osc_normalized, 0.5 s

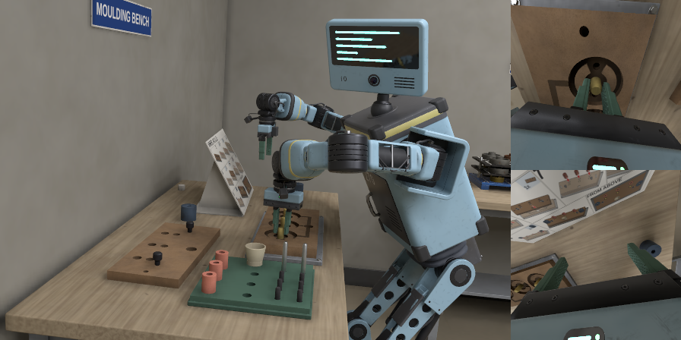R 421 -409 171, -1 1 -100, -37 -93 0, 110. L 443 140 34, 1 0 -100, 91 -42 1, 22. Base. Camera 742 1669 519, -13 -97 -19, -99 12 6

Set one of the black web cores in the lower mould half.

[0.000, 0.000, 0.000, 0.000, 0.000, 0.000, -1.00, 0.001, 0.001, 0.061, 0.000, 0.000, 0.000, 0.47, 0.000, 0.000, 0.000]
